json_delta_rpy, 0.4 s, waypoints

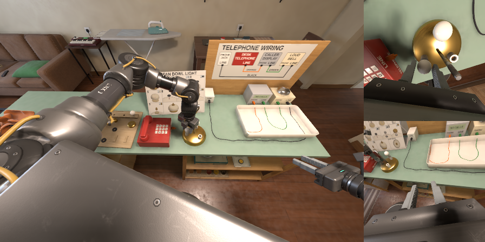R 450 -351 230, 59 50 -64, 64 -77 0, 35. L 508 146 90, 0 0 -100, -25 -97 0, 41. Base. Head 22 53. Camera 119 27 709, 56 23 -80, 37 -93 0

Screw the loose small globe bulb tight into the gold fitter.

{"right": {"position": {"x": 0.2, "y": 0.4, "z": 0.2}}, "left": {"position": {"x": 0.2, "y": -0.1, "z": 0.1}, "rotation": {"roll": 0.2, "pitch": -0.5, "yaw": 52.0}}}
